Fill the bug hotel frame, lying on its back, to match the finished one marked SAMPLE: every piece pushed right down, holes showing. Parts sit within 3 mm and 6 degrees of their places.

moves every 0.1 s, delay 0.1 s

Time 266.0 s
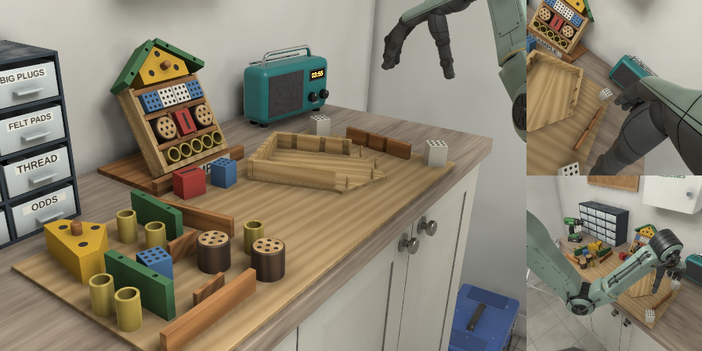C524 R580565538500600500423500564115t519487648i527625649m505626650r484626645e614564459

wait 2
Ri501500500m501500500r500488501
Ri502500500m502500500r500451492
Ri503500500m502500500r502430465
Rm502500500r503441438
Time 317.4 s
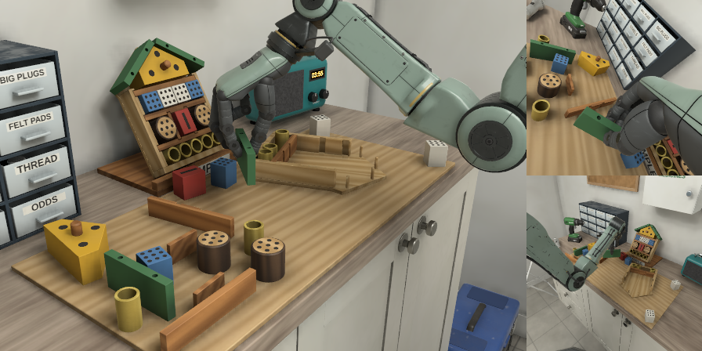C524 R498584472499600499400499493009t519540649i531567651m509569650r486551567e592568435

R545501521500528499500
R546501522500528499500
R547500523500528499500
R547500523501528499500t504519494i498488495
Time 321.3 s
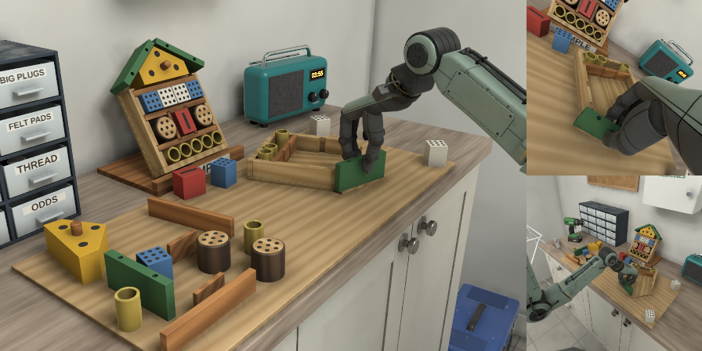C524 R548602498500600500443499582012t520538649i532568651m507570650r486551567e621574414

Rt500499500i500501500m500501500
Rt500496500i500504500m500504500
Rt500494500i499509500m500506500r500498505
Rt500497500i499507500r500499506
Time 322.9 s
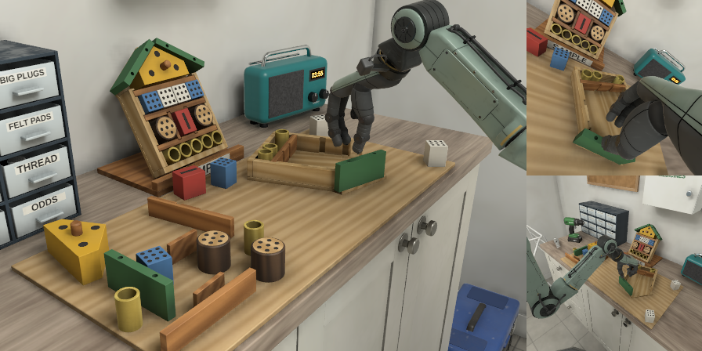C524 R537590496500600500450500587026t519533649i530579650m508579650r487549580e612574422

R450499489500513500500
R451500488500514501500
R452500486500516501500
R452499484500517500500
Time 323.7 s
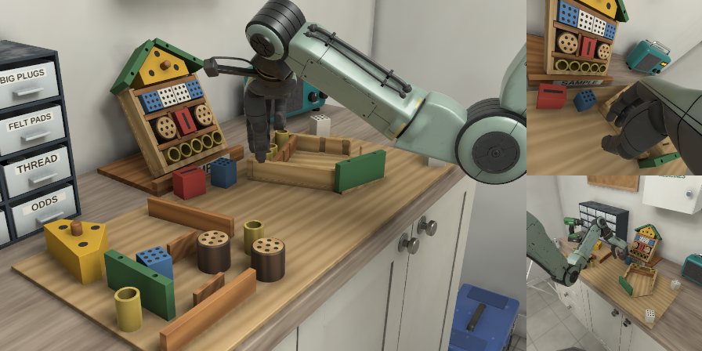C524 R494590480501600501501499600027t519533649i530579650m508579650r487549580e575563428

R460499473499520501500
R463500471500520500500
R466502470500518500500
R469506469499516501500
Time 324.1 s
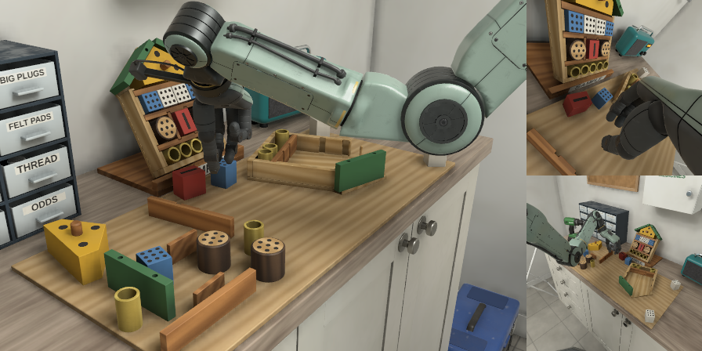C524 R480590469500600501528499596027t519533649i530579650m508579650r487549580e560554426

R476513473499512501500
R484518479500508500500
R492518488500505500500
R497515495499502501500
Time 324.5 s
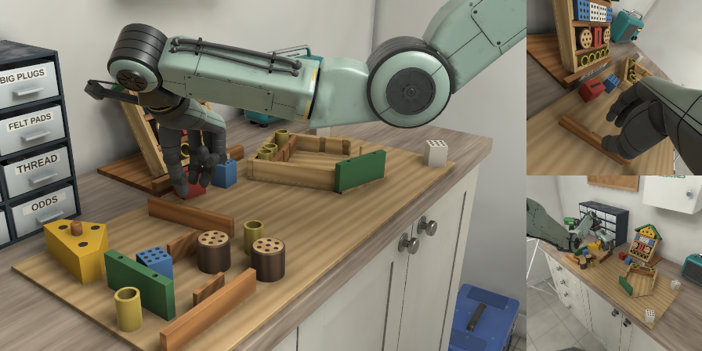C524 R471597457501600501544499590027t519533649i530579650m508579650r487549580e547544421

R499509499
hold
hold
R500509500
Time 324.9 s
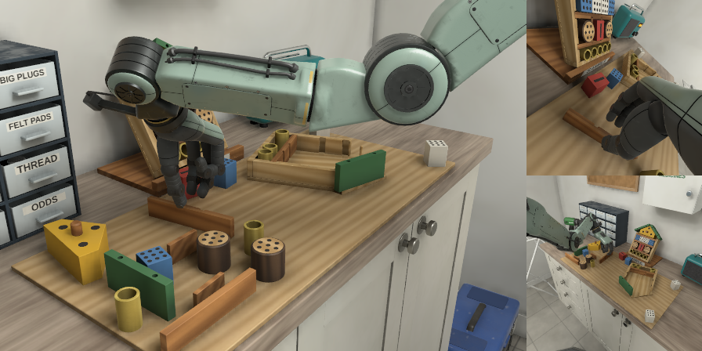C524 R470600457500600500545500589027t519533649i530579650m508579650r487549580e546543421

R500518500
R500520500
R500517500
R500510500
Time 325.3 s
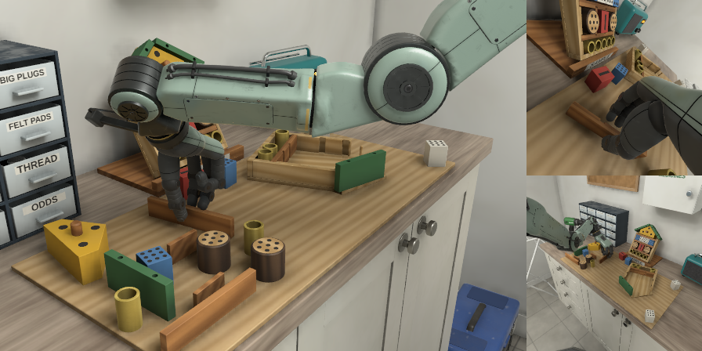C524 R470607457500600500545500589027t519533649i530579650m508579650r487549580e546543421

hold
hold
Rt500504500i500496500m500498500
Rt500507500i500493500m500495500
Rm500495500
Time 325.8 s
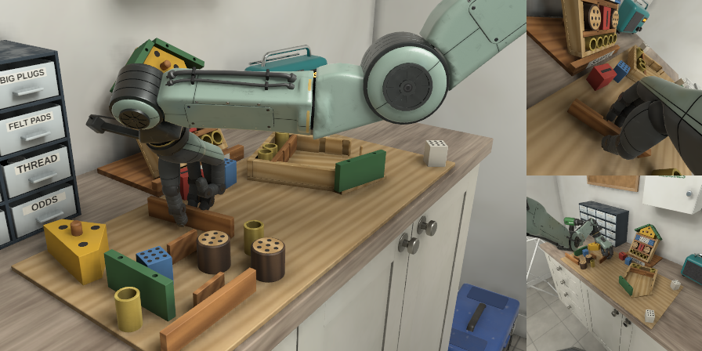C524 R470609457500600500545500589025t519534649i530578651m508579650r487549580e546542421

Rt500506499i500493499m500495500
Rt500506500i500493500m500495500
Rt500505500i500494500m500495500
Rt500499500i500500499m500495500
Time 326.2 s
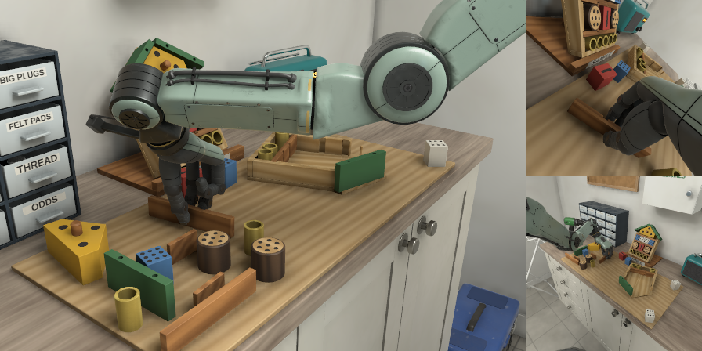C524 R470609457500600500545500589011t519541649i531570651m508572650r487549580e546542421

Rm500494500
Rt500509498i500494499m500498499
Rt502520495i499489498m499495497r500500497
Rt503528491i498486496m499492495r500500496
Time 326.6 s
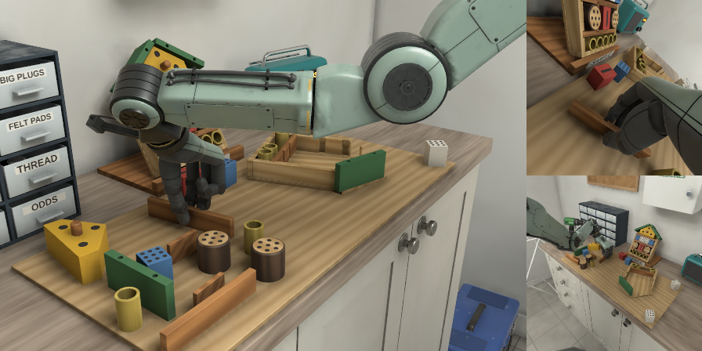C524 R470609457500600500545500589009t519540649i531569650m509568651r487549580e546542421

Rt503529489i496485494m499488494
R500499500r500500497
R501490501r500500497
R502480502500499500500t504527489i497485494r500500497
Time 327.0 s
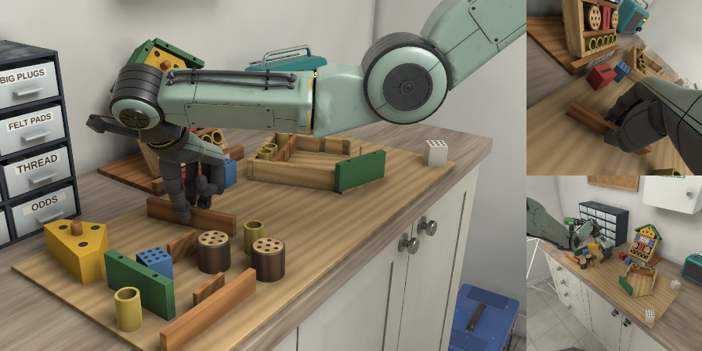C524 R470608457500600500545500589006t518543649i530567651m509569650r487549576e546543421

R507474508500495500500r500501497
R513472513500492500500i498484494r500501497
R518475518500489499500
R522481523500484499500t505527490r500501497
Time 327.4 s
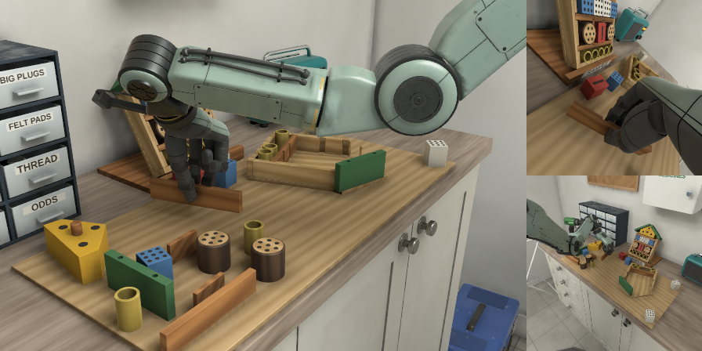C524 R473598460499600500539501592006t518543649i531567651m509569650r487549571e551547422

R525487526500481499500
R528491529500477499500
R530494531500474499500r500501498
R530497531501473500500
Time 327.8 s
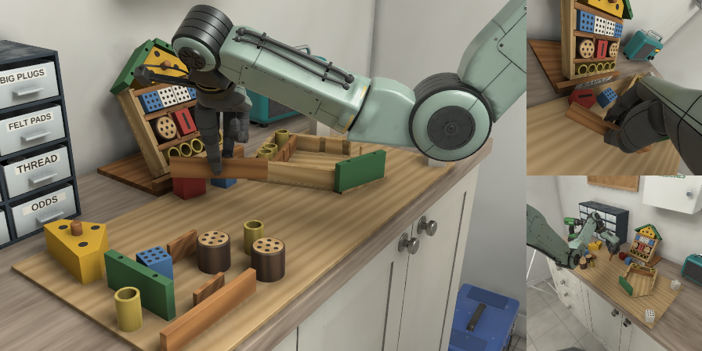C524 R485591473501600499505501600006t519543649i532567651m509569650r487550568e570560427

R529498530501472500500
R528499529501472499500
R527500528501473499500
R528501528500473500500
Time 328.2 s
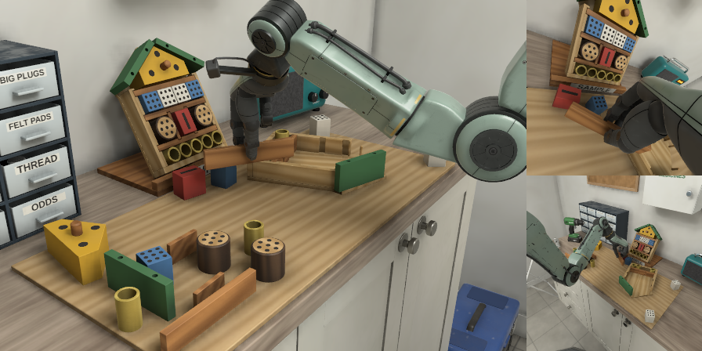C524 R496590486502600500468500595006t519543649i532567651m509569650r487551567e582566430

R528501529500473500500
R528500529501473500500
R528500529501473500500t506527490
R530501530501474499500
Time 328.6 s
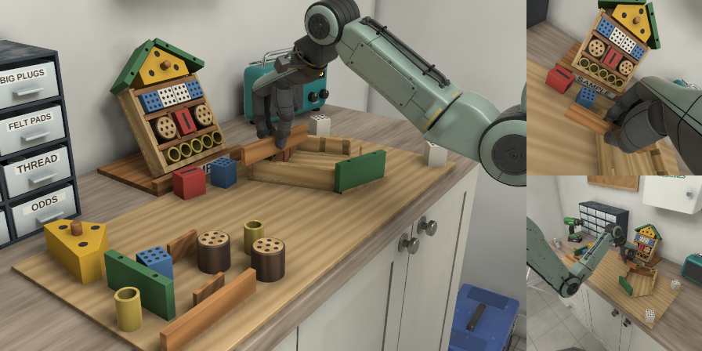C524 R507590499502600502432500573006t519543649i532567651m509569650r487551567e594569434

R531500531501474500500
R529502530500477500500i495484493
R527506528500481500500
R520510521501486499500
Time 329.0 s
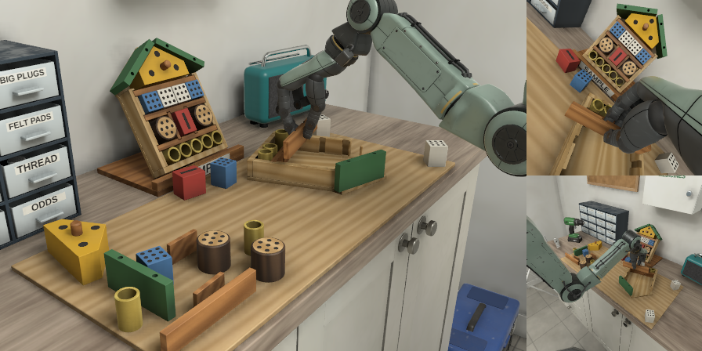C524 R520591513501600503409500542006t519543649i532567651m509569650r487551567e598568441

R512513512501493499500
R505510505500497500500
hold
hold
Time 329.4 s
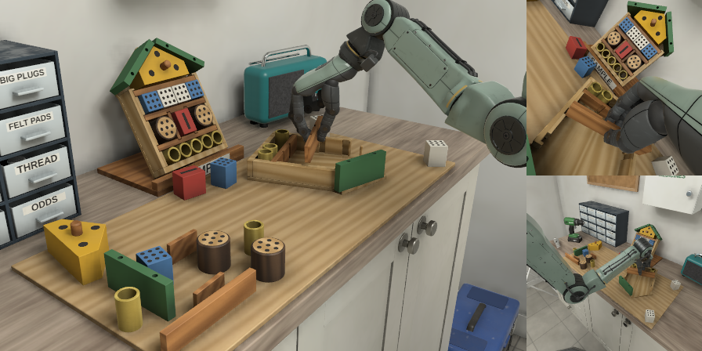C524 R526596519501600504404500528006t519543649i530567651m509569650r487551567e600568445

hold
hold
R500500500500503501500
R501500500500506503500
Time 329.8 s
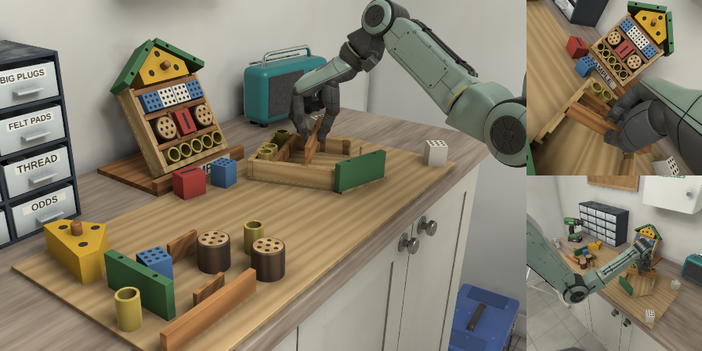C524 R526596519501600504404499529006t519543649i530567651m509569650r487551567e600568445

R501501499500506503500
R501502499
R500502500
R500504501
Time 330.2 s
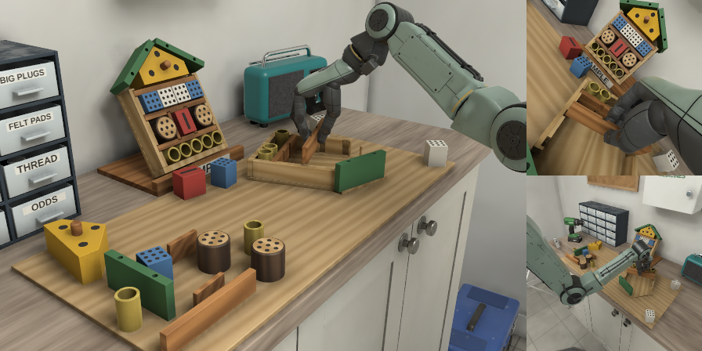C524 R526596519498600504406497535006t519543649i530567651m509569650r487551567e602569443

R500505500
R499503498
R499501497
R500502498498500501500
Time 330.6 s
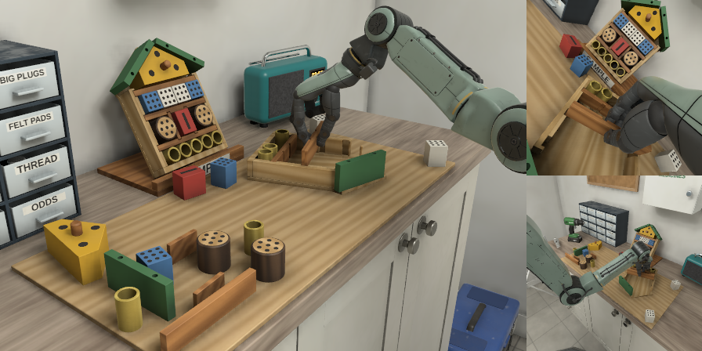C524 R526598519498600504406497535006t519543649i530567651m509569650r487551567e602569442

R501504501496500501500t507527490i497483493
R501505502
R500505501499500500500
R500505500
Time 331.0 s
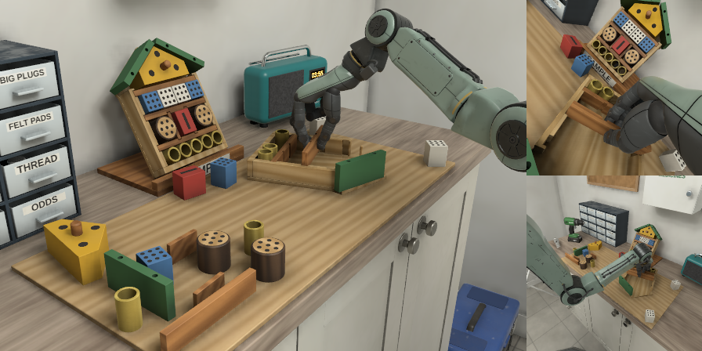C524 R526600519497600500406497535006t519543649i531567651m509569650r487551567e602569443

R500505500
R500505500
R500505500
R500505500
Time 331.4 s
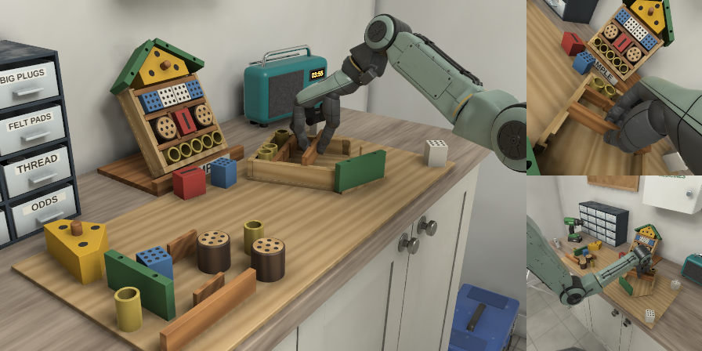C524 R526602519497600500406497535006t519543649i531567651m509569650r487551567e602569443

R500505500
R500505500
R500506499
R500506500
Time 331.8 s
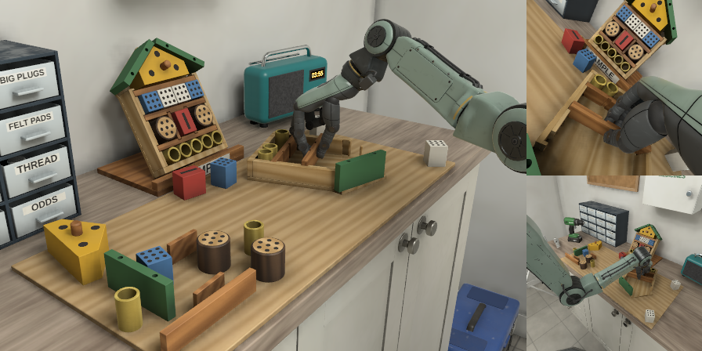C524 R526604519497600500406497535006t519543649i531567651m509569650r487551567e602569443

R500505500
R500504500
R500503499
hold
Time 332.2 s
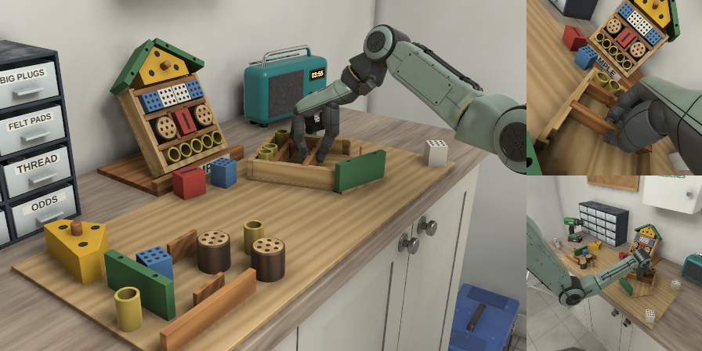C524 R526607519497600500406497535006t519543649i531567651m509569650r487551567e603569442

hold
R500501500t506520494i497487495m499491496
Rt502507498i499495498m500497498
Rt500499500i500501500m500501500
hold
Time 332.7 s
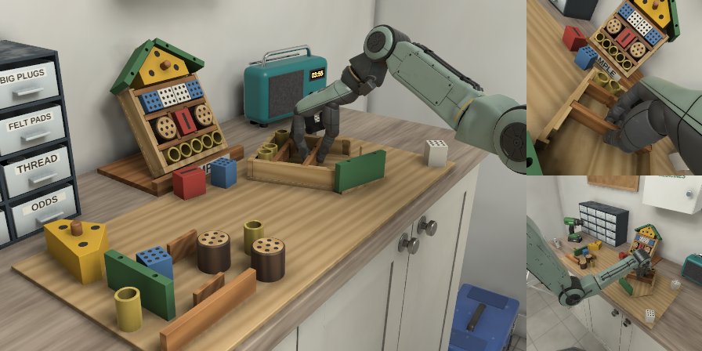C524 R526607519497600500406497535008t519542649i531567651m509569650r487551567e603569442

Ri500501500m500501500
Rt500500499i500501500m500501500
Rt500498500i500503500m500503500
Rt500494499i500508499m500507499r500499504
R500500500m500506500r500497507
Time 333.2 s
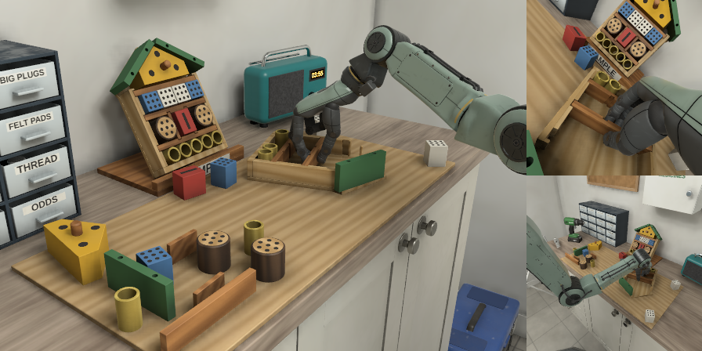C524 R526607519497600500406497535016t519538649i531572650m509574650r487551568e603569442

Rt501497500i500504500m499502500r500497508
R500498500i500501500m499500500r500499507
R500490499t500497500i500503500m500503500r500500505
R498480497t500494500i500507500m500507500r500500504
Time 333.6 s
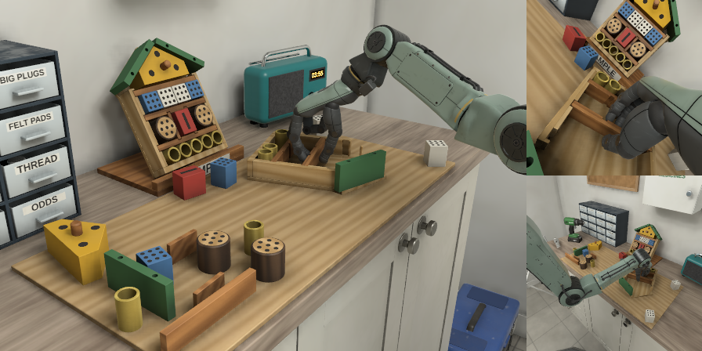C524 R526605519497600500406497535023t520535649i531577650m508577650r487548577e603569442

R493471489t500491500i500510500m500510500
R488467478t500492500i500508500
R482473467
R477482459t500498500
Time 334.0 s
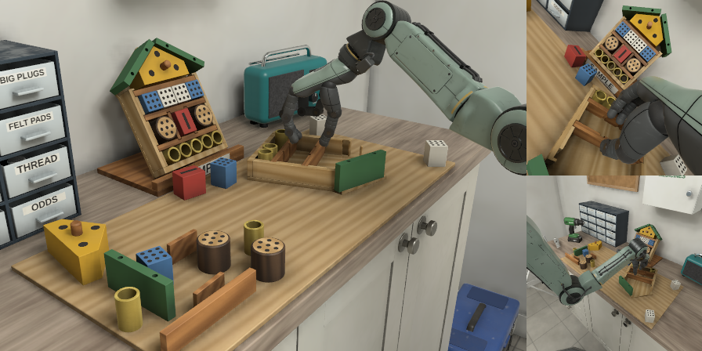C524 R521592510497600500406497535043t519525649i531587650m508587650r487548580e601569440

R475490456
R475495456
R475498455499499500500
R474499455
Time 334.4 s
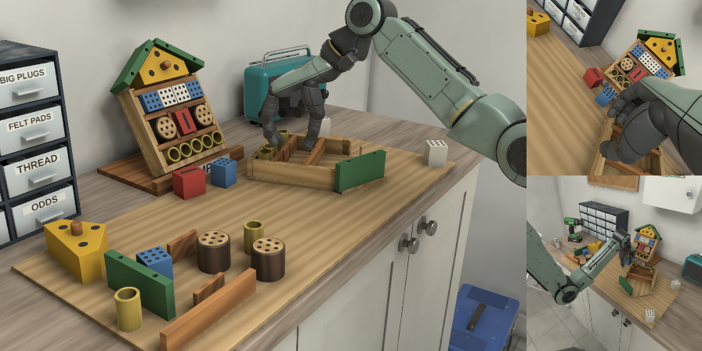C524 R512589492497600500406497535044t519525649i531587650m508587650r487548580e601571434

R475500455500499500500
R475501455
R475500455
R475500455499500499500
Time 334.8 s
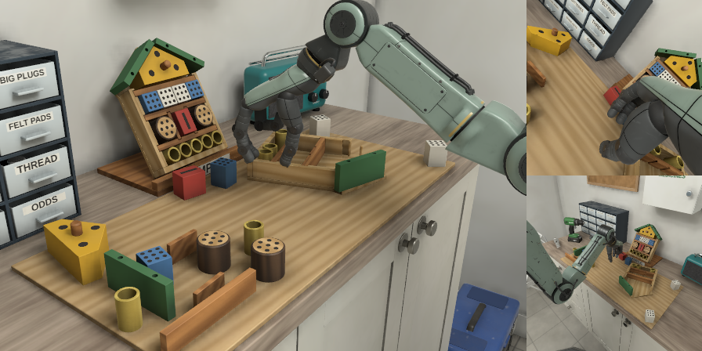C524 R502589471498600501406498534044t519525649i531587650m508587650r487548580e600571427

R475500455
R474500455499499500500
R474500455
R475500455
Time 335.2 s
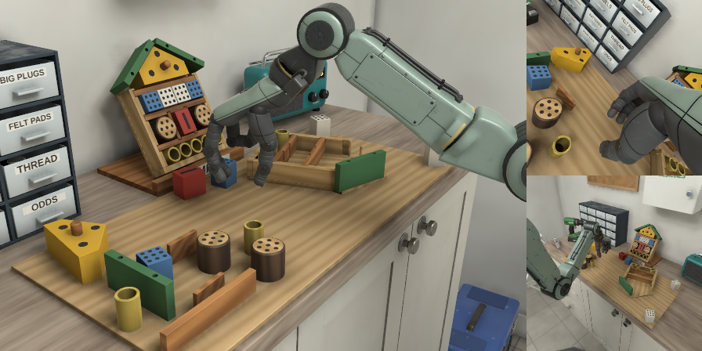C524 R490589448499600500406499534044t519525649i531587650m508587650r487548580e595571422

R475500454500499500500
R475499454
R475499455
R475500455
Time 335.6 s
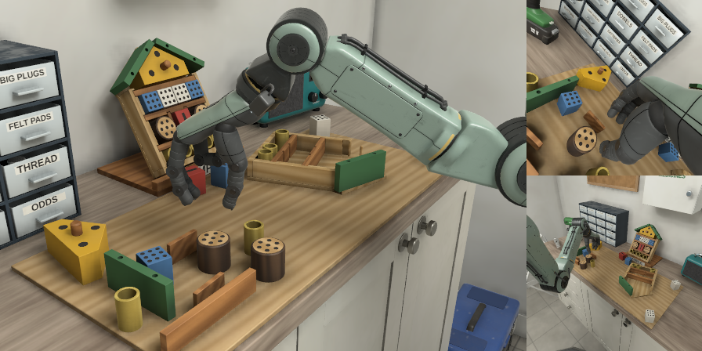C524 R481589430499600501406499533044t519525649i531587650m508587650r487548580e589569419

R475500455
R475500455
R475501456499499500500
R476503457
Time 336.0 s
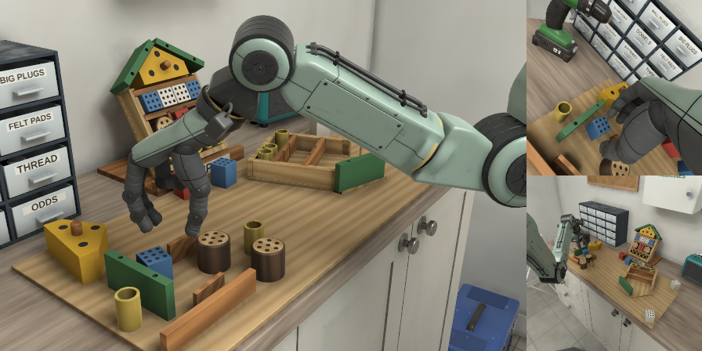C524 R469590407500600500406500533044t519525649i531587650m508587650r487548580e578565411

R479507463500500500500
R484512471
R491515483
R496514492
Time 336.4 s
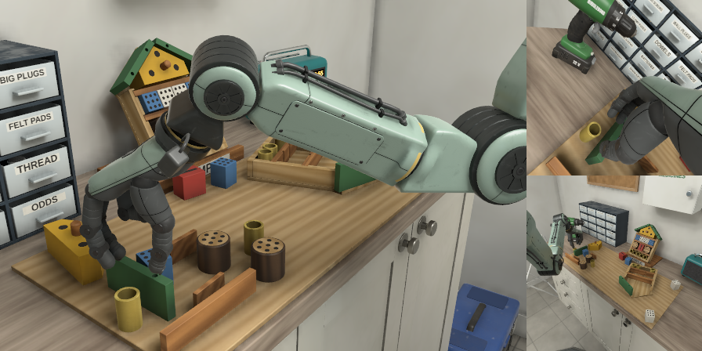C524 R462595393500600501406500533044t519525649i531587650m508587650r487548580e572562405

R499509498
hold
hold
hold
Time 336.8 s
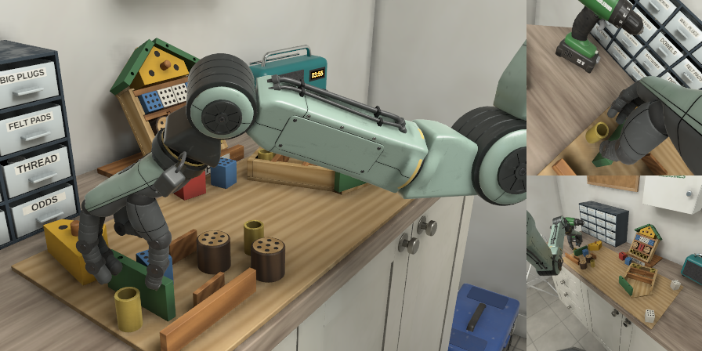C524 R461597393500600500406500533044t519525649i531587650m508587650r487548580e573562405

R499506496
R497512493
R498513494
R499510497
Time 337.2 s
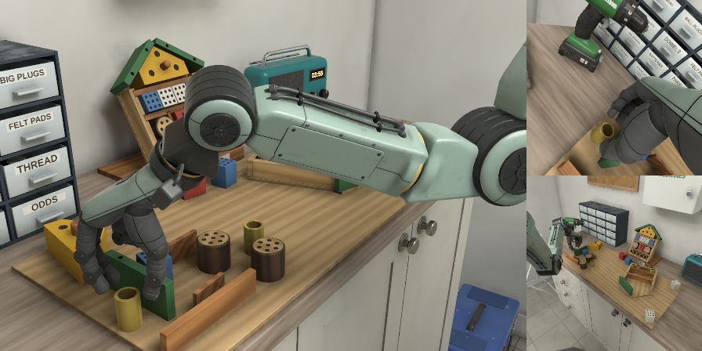C524 R461600391500600500406500533044t519525649i531587650m508587650r487548580e573562405

R500506499
hold
hold
hold
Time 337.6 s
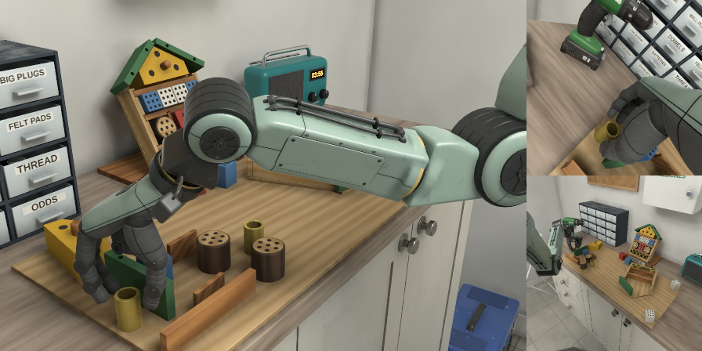C524 R461603390500600500406500533044t519525649i531587650m508587650r487548580e573562404

Rt500505500i500496500m500497500
Rt500506500i500495500m500495500
Rt500506500i500495500
Rt500505500i500494500m500495500
Rt500505500i500495500m500495500
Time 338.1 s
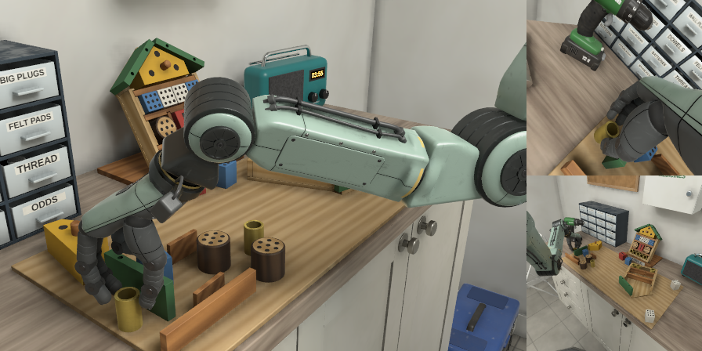C524 R461603390500600500406500533034t519530649i531583650m508583650r487548580e573562404

Rt500505500i500494500m500495500
Rt500505500i500494500m500495500
Rt500501500i500499500m500499500
Rt501509497i499496498m500497498r500500499
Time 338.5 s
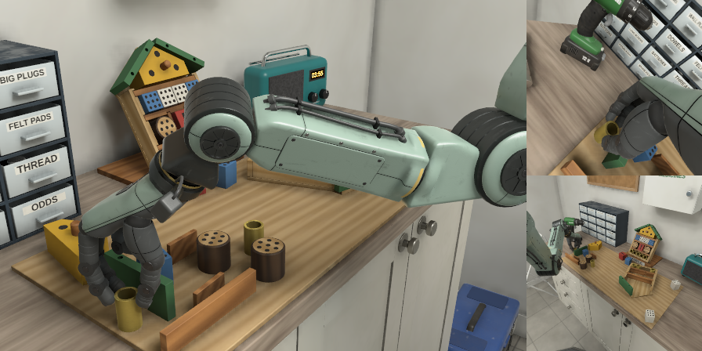C524 R461603390500600500406500533024t519534649i531577650m508578650r487548580e573562404

Rt502518494i498493497m500493497r500500496
Rt502524492i498489496m499490495
Rt502521493m499490496r500500496
R500494500i498488497m500489496r500500497
